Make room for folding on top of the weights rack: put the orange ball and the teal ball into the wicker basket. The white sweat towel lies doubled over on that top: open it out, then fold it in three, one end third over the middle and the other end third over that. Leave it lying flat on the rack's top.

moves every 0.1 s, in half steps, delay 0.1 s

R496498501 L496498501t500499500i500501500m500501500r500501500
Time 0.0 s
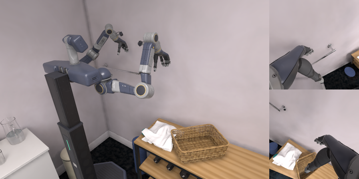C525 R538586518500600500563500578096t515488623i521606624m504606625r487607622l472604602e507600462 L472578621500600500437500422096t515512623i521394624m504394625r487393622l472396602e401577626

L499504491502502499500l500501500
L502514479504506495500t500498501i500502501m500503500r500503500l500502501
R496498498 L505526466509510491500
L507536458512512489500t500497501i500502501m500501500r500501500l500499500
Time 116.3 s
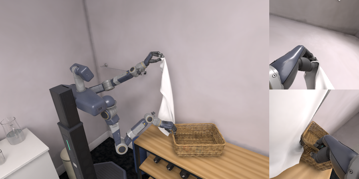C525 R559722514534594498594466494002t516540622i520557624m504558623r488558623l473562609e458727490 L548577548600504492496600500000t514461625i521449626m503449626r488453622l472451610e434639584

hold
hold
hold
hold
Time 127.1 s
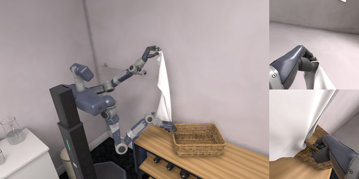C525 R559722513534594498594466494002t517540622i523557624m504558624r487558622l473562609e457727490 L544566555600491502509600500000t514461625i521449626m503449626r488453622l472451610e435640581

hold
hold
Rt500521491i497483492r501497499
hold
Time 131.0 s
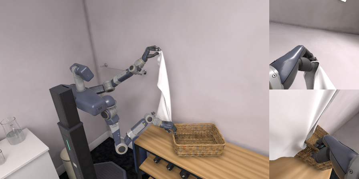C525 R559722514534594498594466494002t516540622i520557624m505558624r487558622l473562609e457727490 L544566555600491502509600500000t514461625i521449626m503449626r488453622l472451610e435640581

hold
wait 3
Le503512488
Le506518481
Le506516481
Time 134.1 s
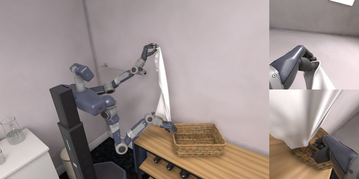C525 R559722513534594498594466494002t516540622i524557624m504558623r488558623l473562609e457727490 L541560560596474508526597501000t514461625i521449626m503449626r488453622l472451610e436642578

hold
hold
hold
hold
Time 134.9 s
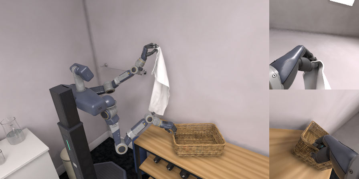C525 R559722513534594498594466494002t518539622i528556624m504557623r488558623l473562609e457727490 L540560560596474508526597501000t514461625i521449626m503449626r488453622l472451610e436642578

Ri491481490r500497499
hold
hold
Ri498481491
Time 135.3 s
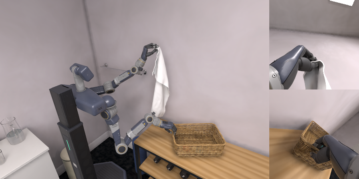C525 R559722514534594498594466494002t516540622i521557624m504558623r488558623l473562609e457727490 L540560560596474508526597501000t514461625i521449626m503449626r488453622l472451610e436642578

hold
hold
Rt503521491i501482492
hold
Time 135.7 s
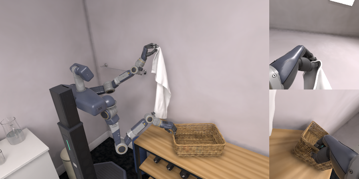C525 R559722514534594498594466495002t516540622i518557624m504558623r488558623l473562609e457727490 L540560560596474508526597501000t514461625i521449626m503449626r488453622l472451610e436642578

hold
hold
hold
hold
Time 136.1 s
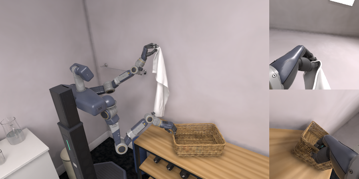C525 R559722514534594498594466495002t516540622i518557624m504558623r488558623l473562609e457727490 L540560560596474508526597501000t514461625i521449626m503449626r488453622l472451610e436642578

hold
hold
hold
hold
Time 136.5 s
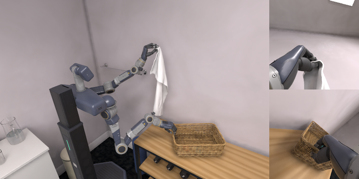C525 R559722514534594498594466495002t516540622i518557624m504558623r488558623l473562609e457727490 L540560560596474508526597501000t514461625i521449626m503449625r488453622l472451610e436642578

hold
hold
hold
hold
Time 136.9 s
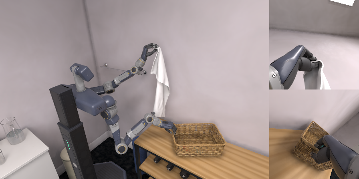C525 R559722514534594498594466495002t516540622i518557624m504558623r488558623l473562609e457727490 L540560560596474508526597501000t514461625i521449626m503449625r488453622l472451610e436642578

hold
hold
hold
hold
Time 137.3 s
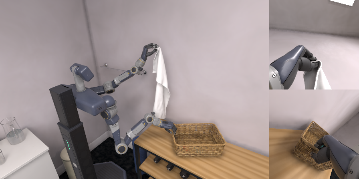C525 R559722514534594498594466495002t516540622i518557624m504558623r488558623l473562609e457727490 L540560560596474508526597501000t514461625i521449626m503449625r488453622l472451610e436642578

hold
hold
hold
hold
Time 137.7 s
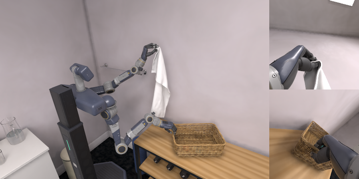C525 R559722514534594498594466495002t516540622i518557624m504558623r488558623l473562609e457727490 L540560560596474508526597501000t514461625i521449626m503449625r488453622l472451610e436642578

hold
hold
hold
hold
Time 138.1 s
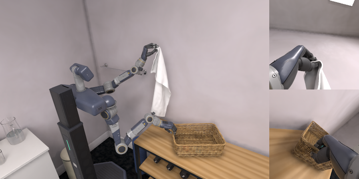C525 R559722514534594498594466495002t516540622i518557624m504558623r488558623l473562609e457727490 L540560560596474508526597501000t514461625i521449626m503449625r488453622l472451610e436642578

hold
hold
hold
hold
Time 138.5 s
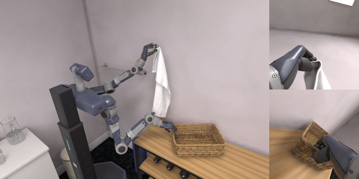C525 R559722514534594498594466495002t516540622i518557624m504558623r488558623l473562609e457727490 L540560560596474508526597501000t514461625i521449626m503449625r488453622l472451610e436642578

hold
hold
hold
hold
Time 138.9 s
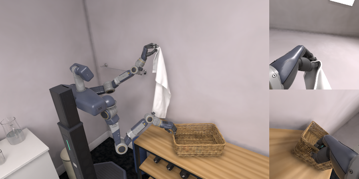C525 R559722514534594498594466495002t516540622i518557624m504558623r488558623l473562609e457727490 L540560560596474508526597501000t514461625i521449626m503449625r488453622l472451610e436642578

hold
hold
hold
hold
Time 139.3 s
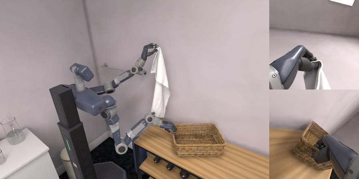C525 R559722514534594498594466495002t516540622i518557624m504558623r488558623l473562609e457727490 L540560560596474508526597501000t514461625i521449626m503449625r488453622l472451610e436642578

Rt502521491m500495498r500497499
hold
hold
hold
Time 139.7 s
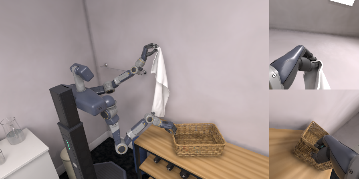C525 R559722514534594498594466495002t516540622i518557624m504558624r488558623l473562609e457727490 L540560560596474508526597501000t514461625i521449626m503449625r488453622l472451610e436642578

hold
hold
hold
hold
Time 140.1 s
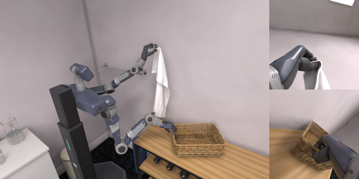C525 R559722514534594498594466495002t516540622i518557624m504558624r488558623l473562609e457727490 L540560560596474508526597501000t514461625i521449626m503449625r488453622l472451610e436642578

hold
hold
hold
hold
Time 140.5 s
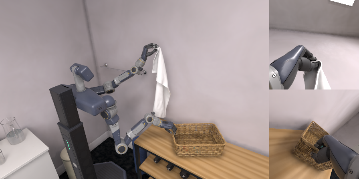C525 R559722514534594498594466495002t516540622i518557624m504558624r488558623l473562609e457727490 L540560560596474508526597501000t514461625i521449626m503449625r488453622l472451610e436642578

hold
hold
hold
hold
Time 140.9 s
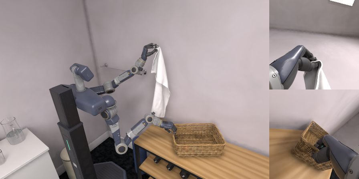C525 R559722514534594498594466495002t516540622i518557624m504558624r488558623l473562609e457727490 L540560560596474508526597501000t514461625i521449626m503449625r488453622l472451610e436642578

hold
hold
hold
hold
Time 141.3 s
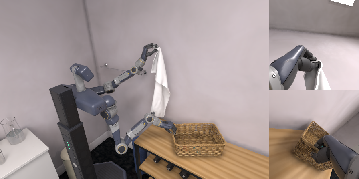C525 R559722514534594498594466495002t516540622i518557624m504558624r488558623l473562609e457727490 L540560560596474508526597501000t514461625i521449626m503449625r488453622l472451610e436642578

hold
hold
Rt501521491
hold
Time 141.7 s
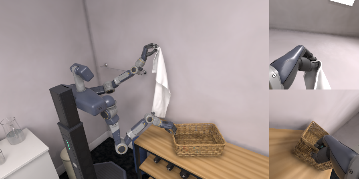C525 R559722514534594498594466495002t516540622i518557624m504558624r488558623l473562609e457727490 L540560560596474508526597501000t514461625i521449626m503449625r488453622l472451610e436642578

hold
hold
hold
hold
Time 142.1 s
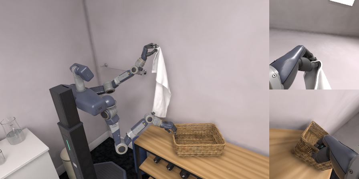C525 R559722514534594498594466495002t515540622i518557624m504558624r488558623l473562609e457727490 L540560560596474508526597501000t514461625i521449626m503449625r488453622l472451610e436642578

hold
hold
hold
hold
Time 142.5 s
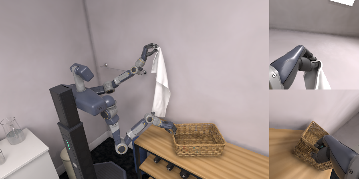C525 R559722514534594498594466495002t515540622i518557624m504558624r488558623l473562609e457727490 L540560560596474508526597501000t514461625i521449626m503449625r488453622l472451610e436642578

hold
hold
hold
hold
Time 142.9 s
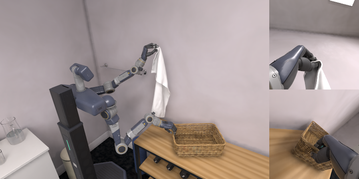C525 R559722514534594498594466495002t515540622i518557624m504558624r488558623l473562609e457727490 L540560560596474508526597501000t514461625i521449626m503449625r488453622l472451610e436642578

hold
hold
hold
hold
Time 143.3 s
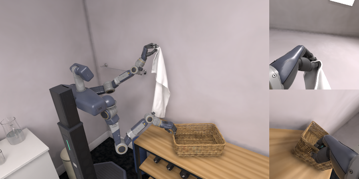C525 R559722514534594498594466495002t515540622i518557624m504558624r488558623l473562609e457727490 L540560560596474508526597501000t514461625i521449626m503449625r488453622l472451610e436642578

hold
hold
hold
hold
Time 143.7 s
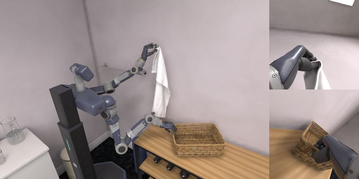C525 R559722514534594498594466495002t515540622i518557624m504558624r488558623l473562609e457727490 L540560560596474508526597501000t514461625i521449626m503449625r488453622l472451610e436642578

hold
hold
hold
Ri502483492r500497499
